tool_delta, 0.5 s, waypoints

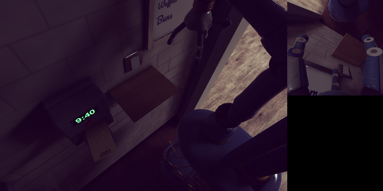R 182 415 511, 0 100 0, -78 0 -63, 142, tips 0 -82 147, 71 41 147, -71 41 147. Camera 600, 0 83 56, 100 -1 0

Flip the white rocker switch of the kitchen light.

R500500500500500500402t500586500i455478510m543474510
